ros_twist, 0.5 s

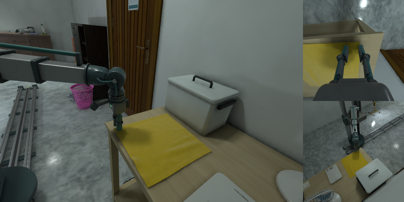R 641 -344 763, 0 0 -100, 5 100 0, 28. Camera 448 -825 1163, 54 70 -46, 81 -57 9

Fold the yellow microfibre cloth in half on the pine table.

twist: {linear: {x: 0.000, y: -0.005, z: -0.024}, angular: {x: 0.00, y: 0.01, z: 0.00}}
gripper: {position: 0.021}
